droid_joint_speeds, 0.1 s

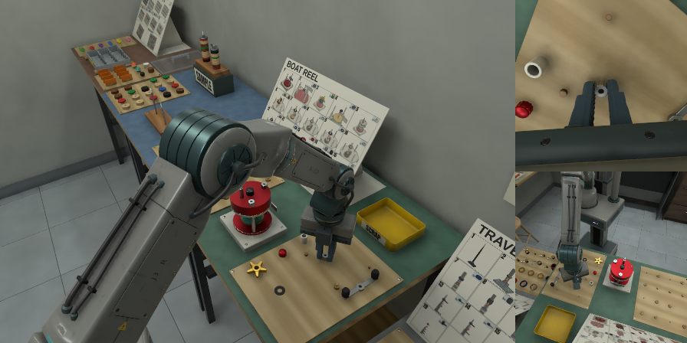R joints -30 48 -3 85 3 47 -23, 577 280 16, -1 0 -100, 76 -65 -1, 14. Torso joints 481. Camera 266 -257 731, 23 76 -61, 94 -33 -5

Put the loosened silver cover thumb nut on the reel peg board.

[0.00, -0.02, 0.00, 0.01, 0.00, 0.00, 0.00, 0.74, 0.000]
